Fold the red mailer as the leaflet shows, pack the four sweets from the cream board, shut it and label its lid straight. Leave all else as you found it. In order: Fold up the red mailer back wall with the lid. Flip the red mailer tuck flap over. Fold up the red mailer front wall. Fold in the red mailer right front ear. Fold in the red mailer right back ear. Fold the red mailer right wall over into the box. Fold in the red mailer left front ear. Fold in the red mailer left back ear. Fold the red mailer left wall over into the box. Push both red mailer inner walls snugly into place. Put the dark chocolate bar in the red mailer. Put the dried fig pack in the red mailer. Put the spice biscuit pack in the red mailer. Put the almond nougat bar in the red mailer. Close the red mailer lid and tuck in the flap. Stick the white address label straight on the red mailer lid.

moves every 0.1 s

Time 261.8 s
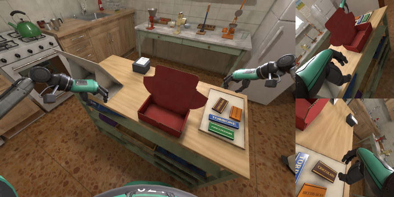C547 R613603363511599512427500569035t515522624i523572625m506572625r490540566l478539560e612565262 L444599337512599506411513457036t515478624i524428626m506428625r490460566l479461560e384570251 E502545

hold
hold
hold
Rt500495501i501507500m500502500
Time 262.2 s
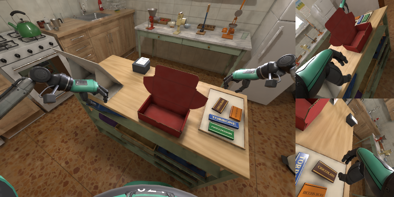C547 R613603363511599512427500569036t515522624i523572625m506573625r490540566l478539560e612565262 L444599337512599506411513457036t515478624i524428626m506428625r490460566l479461560e384570251 E502545

Rt499479501i500525498m500515500r499500509l501499503
Rt500459495i499539493m500532497r497517537l500504524
Rt498455486i497543485m498546488r495556547l495533544
Rt500464482i498533483m498540484r497583527l490574529
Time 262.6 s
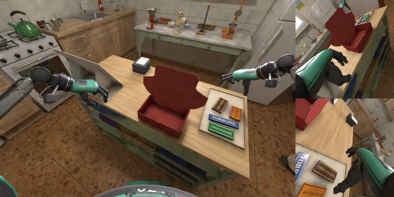C547 R613603363511599512427500569096t514477617i522617615m505613619r486574613l475555599e612565262 L444599337512599506411513457036t515478624i524428626m506428625r490460566l479461560e384570251 E502545

Rt499481487m498524488l490576502
Rt501493494m499511493r502532492l496549482
Rt501497497r502515493l501516487
Rl501508491
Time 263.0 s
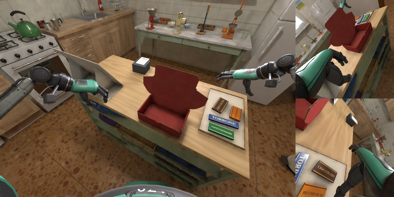C547 R613603363511599512427500569096t515464607i522629607m504630609r488628607l470621588e612565262 L444599337512599506411513457036t515478624i524428626m506428625r490460566l479461560e384570251 E502545

E487501
E459504
E425507
E398509
